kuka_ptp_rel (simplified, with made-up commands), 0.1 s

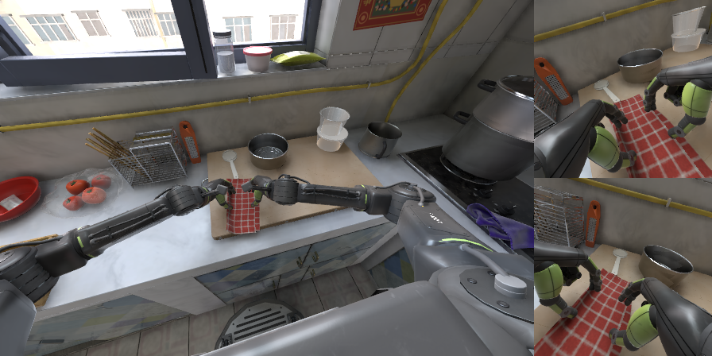R joints 51 41 -76 112 20 -61 92, 494 -71 60, 11 38 -92, 99 -12 7, 49, tips 15 15 124, 24 79 125, 6 79 125, -10 40 66, -22 39 60. L joints 60 34 -84 101 34 -46 75, 507 10 58, -1 -39 -92, -97 21 -8, 48, tips 14 -15 125, 24 -78 126, 6 -79 126, -10 -41 66, -22 -39 60. Torso joints 418. Base. Head -15 48. Camera 99 -21 606, 64 -17 -74, -26 -97 0

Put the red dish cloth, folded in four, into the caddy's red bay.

R: PTP_REL {A1 -0.11, A2 -0.54, A3 -0.19, A4 -0.47, A5 -0.28, A6 -0.28, A7 -0.04}
R: GRIP(48.9)
L: PTP_REL {A1 -0.20, A2 -0.43, A3 -0.11, A4 -0.23, A5 -0.57, A6 -0.37, A7 0.12}
L: GRIP(48.3)
